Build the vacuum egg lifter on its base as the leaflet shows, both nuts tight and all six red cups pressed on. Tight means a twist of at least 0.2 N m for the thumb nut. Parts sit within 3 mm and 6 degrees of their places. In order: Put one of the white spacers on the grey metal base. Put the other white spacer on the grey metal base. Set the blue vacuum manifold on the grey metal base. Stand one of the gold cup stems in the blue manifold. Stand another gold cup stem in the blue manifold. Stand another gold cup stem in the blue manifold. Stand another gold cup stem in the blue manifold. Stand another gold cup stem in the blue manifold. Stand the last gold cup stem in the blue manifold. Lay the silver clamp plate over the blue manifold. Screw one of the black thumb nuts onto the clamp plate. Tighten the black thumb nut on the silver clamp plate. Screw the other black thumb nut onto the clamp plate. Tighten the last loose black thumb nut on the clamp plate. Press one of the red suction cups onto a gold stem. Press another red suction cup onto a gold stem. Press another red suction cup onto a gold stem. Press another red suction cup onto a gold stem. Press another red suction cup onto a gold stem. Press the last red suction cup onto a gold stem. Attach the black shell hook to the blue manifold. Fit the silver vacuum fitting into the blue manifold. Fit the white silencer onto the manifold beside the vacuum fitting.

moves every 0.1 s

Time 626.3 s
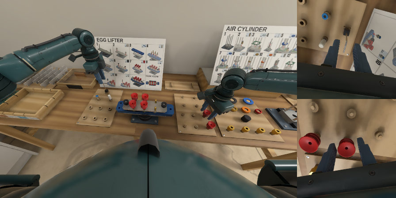C549 R573609317500600499470501596043e626529271 L434591361499600501506499600028e396541296 E500549

hold
hold
hold
hold
hold
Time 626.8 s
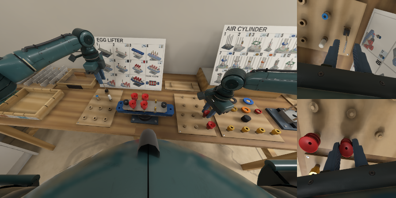C549 R573609317500600499470501596023e626529271 L434591361499600501506500600028e397541296 E500549

hold
hold
R500490500500500500495
R500479500
R499465500
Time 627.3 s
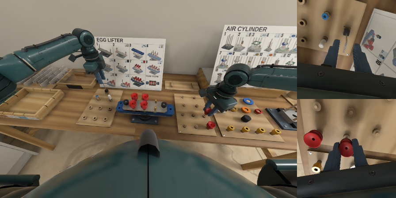C549 R573603317500600499470501596024e627528270 L434591361499600501506500600028e397541296 E500549

R499456500
R494452500
R485456501e494482506
R469472504e485479521
R454490506e475481535
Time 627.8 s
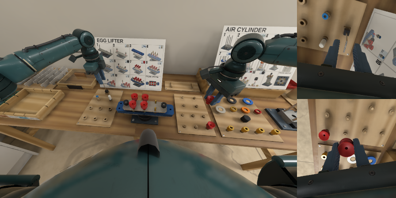C549 R564583319500600499470501596028e624521271 L434592361499600501506499600028e396542296 E500549

R446499507500499500500e469483540
R445500507e466485538
R446500506e463488536
R447501506e460490533
R447500507501500501500
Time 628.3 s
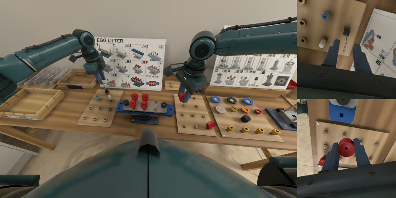C549 R535583322501600499470501595029e604513292 L434592361499600501506500600028e396541296 E500549

R446500507
R448500506
R452500505
R464502504
R477504503e478499508
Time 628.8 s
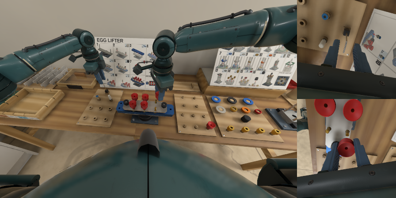C549 R511584324500600500470500595029e582512304 L434592361499600501506500600028e397541296 E500549

R490503502
R497501501
hold
hold
R500503499
R499506499
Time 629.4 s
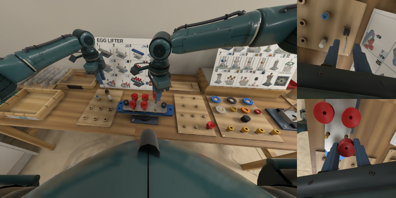C549 R509585325500600500470500595029e580512305 L434592361499600501506500600028e397542296 E500549

R500507500
R500506500
R500507500
R500509500
hold
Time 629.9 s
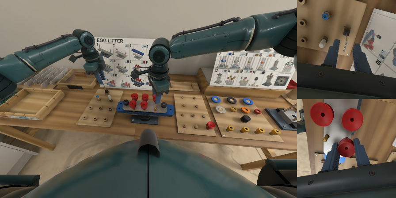C549 R509589324500600500470500595029e579514306 L434592361499600501506500600028e396542296 E500549

R500502500
hold
hold
R500506500
R500509500
R500511500
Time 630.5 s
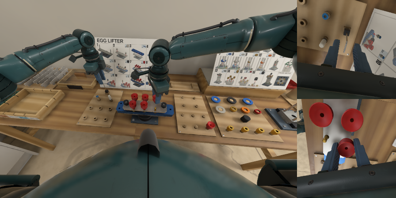C549 R509590325500600501470500595029e579515306 L434592361499600501506499600028e396542297 E500549

hold
R500504500
R500498500
R500497501
hold
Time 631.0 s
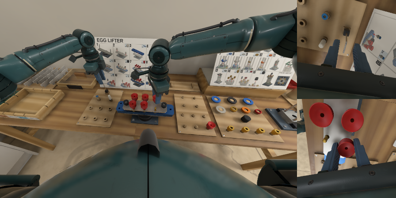C549 R509589324500600500470500595029e579515306 L434592361499600500506500600028e396542296 E500549

hold
hold
R500498500501500500514
R500499500
hold
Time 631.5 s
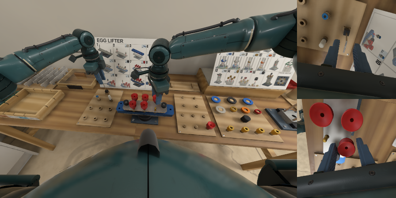C549 R509589325500600500470500595043e579515306 L434592361499600501506499600028e396542296 E500549

R500501500
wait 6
R500501500
hold
hold
hold
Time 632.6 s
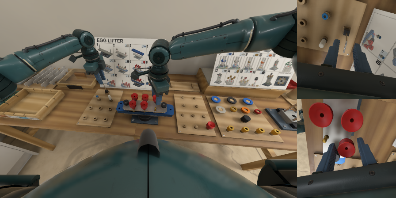C549 R509589324500600500470500595043e579515306 L434592361499600501506500600028e396542296 E500549

R501490499
R505480498
R519479492
R536486486e535490482
R547493483e544494476
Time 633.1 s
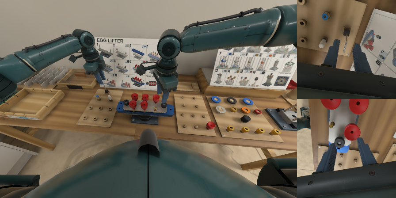C549 R517582321500600501470499595043e588511301 L434592361499600500506500600028e397542296 E500549

R550498482e547501473
R551500481499500500500e546506470
R552501480e547508465
R551501480
R551500481
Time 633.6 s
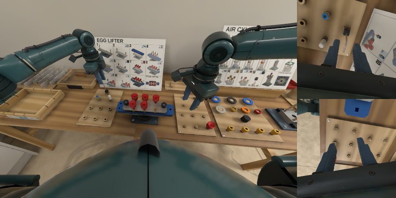C549 R544582311499600500470499595043e613514284 L434592361499600501506500600028e396542296 E500549

R552500481499500499500
R551502481
R547509482
R540519485
R524533491
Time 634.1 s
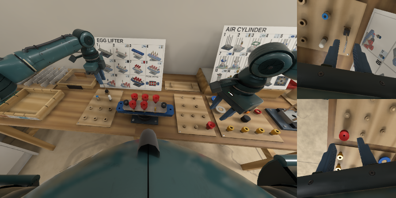C549 R569585302499600500470500595043e631527259 L434592361499600501506500600028e396542296 E500549

R509543497e502512497
R502538500e498504506
R500527500
R500514500
hold
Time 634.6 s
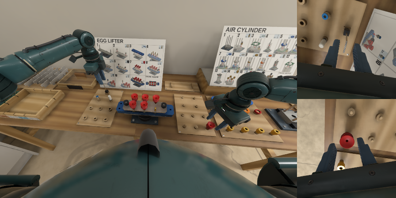C549 R571602301500600499470501595043e631531259 L434592361499600501506500600028e396542296 E500549

hold
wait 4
R500499501
hold
hold
hold
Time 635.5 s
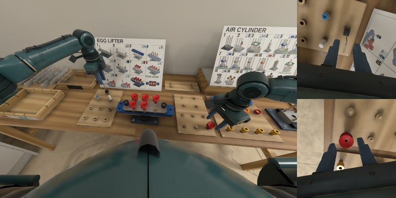C549 R572602301500600500470500595043e631531259 L434592361499600501506500600028e396542296 E500549

R500509500
R500517500499500500500e499509504
R500519499
R500516499
R500510500
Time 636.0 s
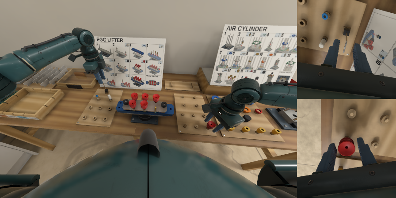C549 R571608301500600498470501595043e631533260 L434591361499600501506499600028e396541296 E500549

hold
hold
R500500499500500500475
hold
R500500500
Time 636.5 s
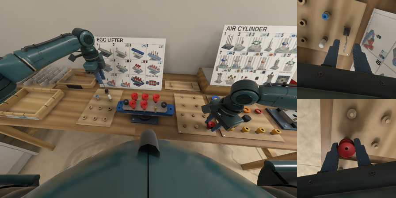C549 R572609301500600499470501595030e631533260 L434591361499600501506499600028e396541296 E500549

hold
hold
hold
hold
hold
R500490500500500500495
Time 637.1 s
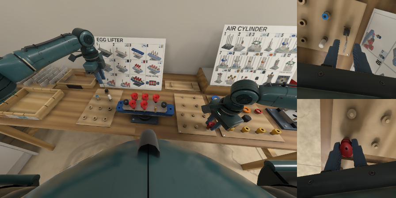C549 R572609301500600499470501595022e631533260 L434591361499600501506500600028e396541296 E500549

R500478500
R500462500
R499453500
R495449501500499500500
R488452502500498500500e495481509
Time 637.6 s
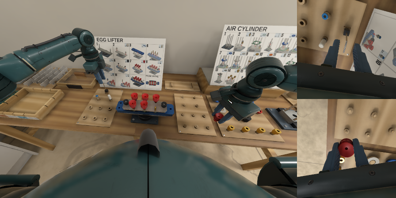C549 R571589301500600499469501595026e632530257 L434591361499600501506500600028e396541296 E500549

R471468506500495500500e486473528
R454487510500492500500
R445498511500490500500
R444500511500490500500
R444500511500490501500
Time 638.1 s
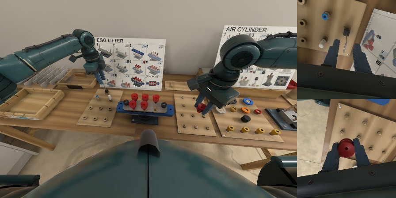C549 R548581306501600499456501590028e618517280 L434592361499600500506500600028e396542296 E500549

R443500511500490501500e455485543
R443501511501490501500e451488539
R443501511501490501500e450492534
R446500511500491501500e452498529
R450501511500491501500e453500524
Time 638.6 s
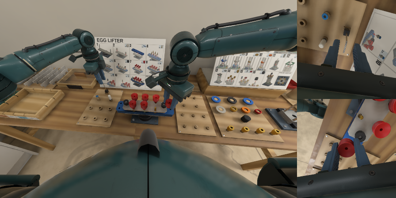C549 R518581311501600499441501581029e591512300 L434592361499600501506500600028e396542296 E500549

R464507508501494501500e467502516
R479512504501496501500
R492509502
R498504501
hold
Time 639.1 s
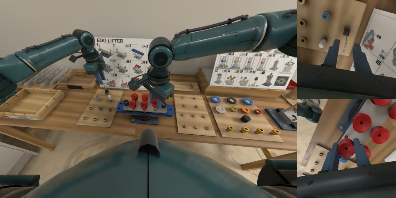C549 R508585313500600500435500576029e581514305 L434592361499600501506500600028e396542296 E500549

hold
R501503500
R501506500499500500500
R500507500
R500506501
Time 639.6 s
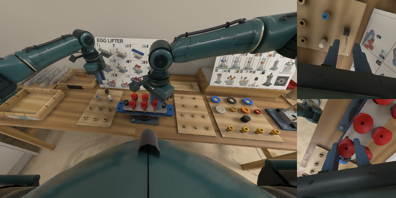C549 R508587313500600499435501576029e581515305 L434592361499600501506500600028e396542296 E500549

R500507500
R500509500
R499506500
R500502500
hold
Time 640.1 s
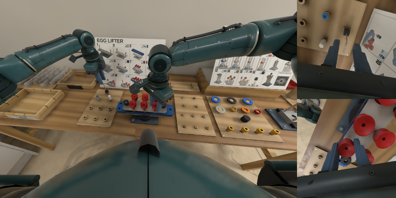C549 R508589314500600499435501576029e581516306 L434592361499600501506499600028e396542296 E500549

hold
R500506500
R500510500
R500511500
hold
R500505500
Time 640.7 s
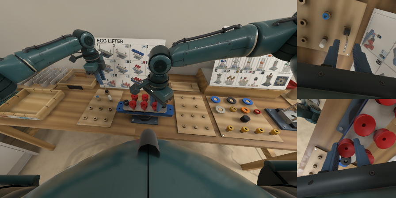C549 R508590314500600499435500576029e581517306 L434592361499600501506499600028e396542297 E500549

R500499500
R500497500
hold
hold
hold
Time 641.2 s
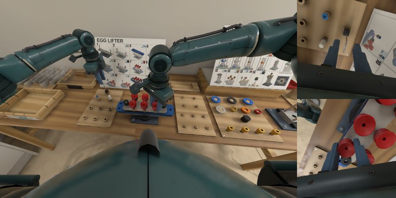C549 R508590313500600499435501576029e581517306 L434592361499600500506500600028e396542296 E500549

R499498500500500500514
R499499500
R500500500
hold
hold
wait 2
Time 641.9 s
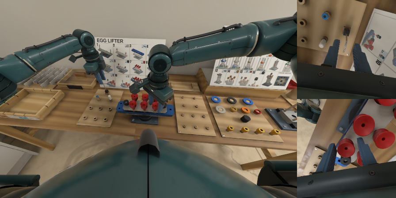C549 R508589314500600499435501576043e581517306 L434592361499600501506500600028e396542296 E500549

R500493500 L499508500
R500484500 L498517500
R500474500 L498523500
R500470500e502483493 L499526500
R500474500 L500527500
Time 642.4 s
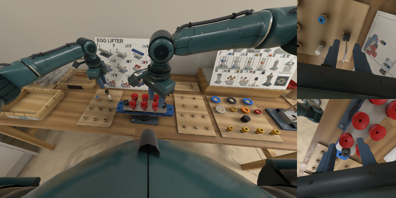C549 R508580314500600499435501576043e582512304 L433601361499600500506500600028e396546296 E500549

R500480500500500500500 L500527500
R500490500 L501523501
R500497500 L501518500
R500500500 L500510500
L500504500
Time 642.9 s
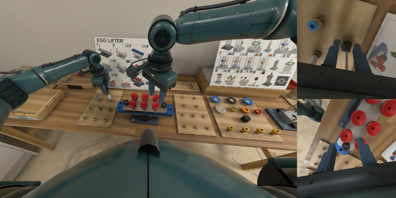C549 R508574314500600499435501576043e582509303 L433612361499600500506500600028e397550296 E500549

hold
L500500500500500500480
L500499500
hold
hold
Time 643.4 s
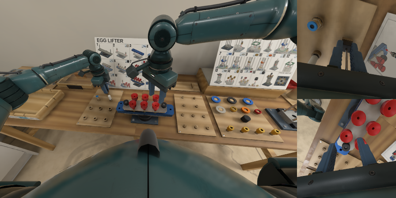C549 R508574314500600499435501576043e582509303 L433612361499600500506500600015e397550296 E500549

hold
hold
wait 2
R511501499 L500492500
R524501498 L500483500
R538501497 L500470500
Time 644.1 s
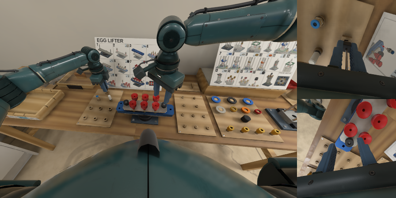C549 R515575313500600499435500576043e586510301 L433607361499600501506500600015e397549296 E500549

R549502496 L500461499
R554502496e548507472 L500453499
R556502496e547508467 L502448499
R556502495 L509451496
R556502495 L519460491
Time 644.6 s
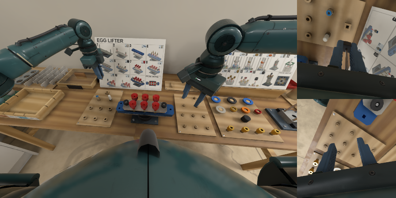C549 R544576311499600499435500576043e612515286 L436582360500600501506499600015e397539297 E500549

R556502496 L533477484
R556502496 L544493479500501500500e510496507
R556502496500500499500 L550500477e513499509
R551502496 L550500477
R540502497 L549501477
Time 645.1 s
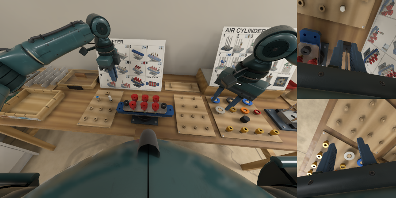C549 R572578309499600499435500576043e629526263 L460579349499600501507499600015e403538301 E500549

R529502498 L550501477
R515501499e502505491 L550500477e526497513
R505500500e500502498 L549500477e528496512
L549500477e531498512
L549501477e535499512
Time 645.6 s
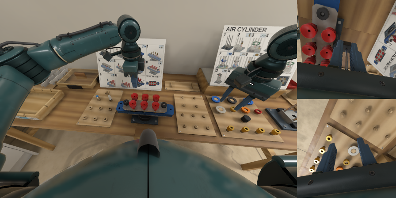C549 R578577308500600499435500576043e632529256 L487578336500600501507499600015e417536308 E500549

L549500477e536497510
L549500477
L550500477
L550499477
L549501477
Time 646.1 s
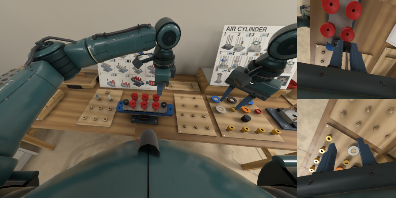C549 R578576308500600499435500576043e632528257 L514577324500600501507499600015e439535312 E500549

L546506479501501500500
L534521485
L518536492
L506536497
L502527499
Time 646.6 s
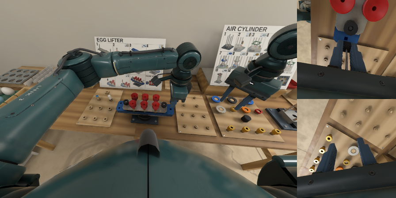C549 R578576308500600499435500576043e632528257 L527591318500600502508498600015e453541311 E500549

L500513500
L500505500
hold
hold
L499501499499500500500
L498502499499501499500
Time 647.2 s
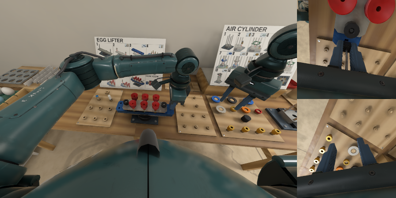C549 R578576308500600499435500576043e632528257 L527593318500600501508499600015e452543311 E500549

L499503500
L500503500
L500505500e500499500
L500506500
L500506501
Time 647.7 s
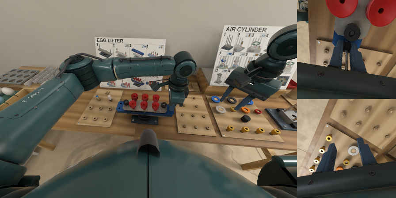C549 R578577308500600499435500576043e632529257 L527596318501600501509499600015e451544311 E500549

L499507500
L500506500
hold
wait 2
L500506500
L500510500
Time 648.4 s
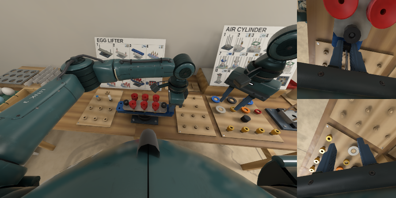C549 R578577308500600499435500576043e632529257 L526597319501600501509499600015e452545311 E500549

L500512500
hold
L500505500
L499499500
L499498500
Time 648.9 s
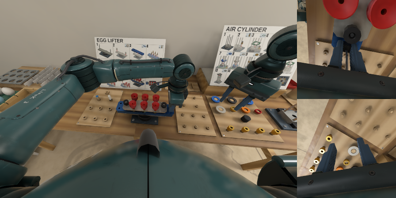C549 R578577308500600499435500576043e632528256 L526598318501600501509499600015e451545311 E500549

L500497500
hold
hold
L500498500500500500513
L500499500
hold
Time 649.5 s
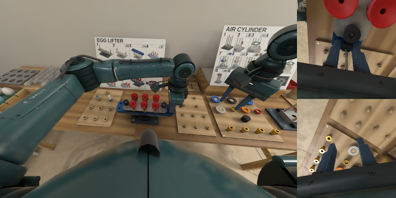C549 R578577308500600499435500576043e632528257 L527597318501600501509499600028e451545311 E500549

hold
hold
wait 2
L500491499
L499478499
L499464500
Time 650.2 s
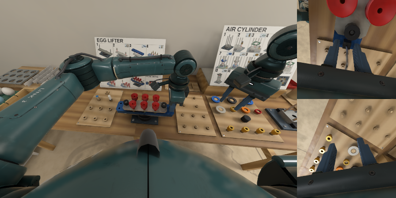C549 R578577308500600499435500576043e632529257 L526593318501600501509499600028e451543311 E500549

L496457502500500501497
L482464505e484480501
L465477510e466487501
Re500500500 L453490514e456496500
L450497515
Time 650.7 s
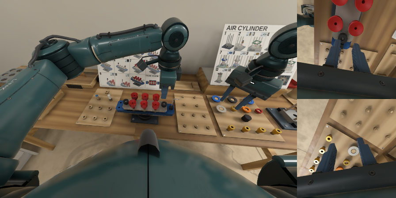C549 R578576308500600499435500576043e632528257 L513577322500600501509499600025e440535312 E500549

L450500514
L448501514
L448500515
L449500515
L449500515
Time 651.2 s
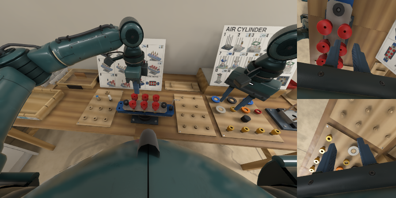C549 R578577308500600499435500576043e632528257 L485578330500600501509499600025e415538307 E500549

L449500515e461500482
L448500515e464499481
L449500514e467500480
L448500515e470501480
L449500515e474500480
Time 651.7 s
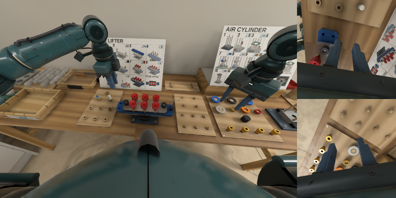C549 R578577308500600499435500576043e632529257 L458578338500600501509499600025e397538296 E500549

L448500515500499500500e476499480
L450500515
L449501515
L452505514500500501500
L465521510
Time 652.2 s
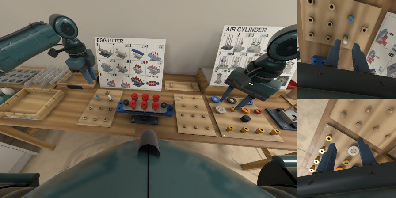C549 R578577308500600499435500576043e632528257 L430579345500600500508500600025e386539287 E500549

L481539506
L492549503
L498548501e498514496
L500538500
L500525500
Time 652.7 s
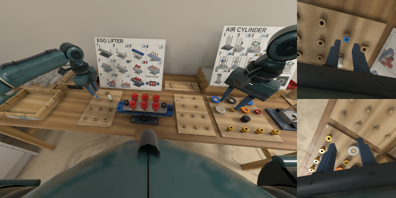C549 R578577308500600499435500576043e632529257 L425601347499600500508500600025e384546284 E500549

L501513500
hold
hold
hold
L500506500
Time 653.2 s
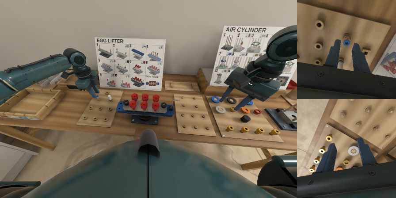C549 R578577308500600499435500576043e632529257 L425604347499600500508500600025e384548284 E500549

L500512500
L500514500
L500512500
L500508500
hold
